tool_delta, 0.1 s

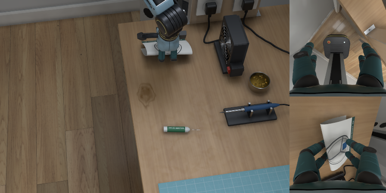R 56 1072 893, -4 94 34, -7 -34 94, 40, tips 19 -29 131, 19 28 131, -19 28 131, -19 -28 131. L 425 1020 1218, 0 100 0, -60 0 -80, 112, tips 19 66 131, 19 -66 131, -19 -66 131, -19 66 131. Camera 1121, -1 83 55, 100 1 0

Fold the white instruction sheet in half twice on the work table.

R501503489518499500521t500485500i500516500m500515500r500485500 L500500500500500500500
